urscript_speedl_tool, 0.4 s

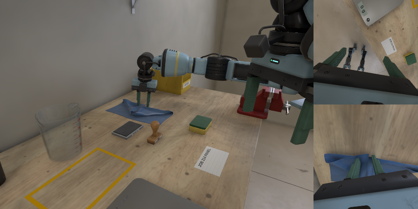R -57 383 896, -6 100 3, 99 7 -15, 35. L 212 165 327, 0 100 0, -26 0 97, 110. Camera 403, 1 40 92, 100 -2 0

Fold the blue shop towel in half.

speedl(in_tool([-0.001, -0.019, 0.002, 0.00, 0.00, 0.00]), a=5) # right
rq_move(221) # right
speedl(in_tool([0.000, 0.000, 0.000, 0.00, 0.00, 0.00]), a=5) # left
rq_move(0) # left
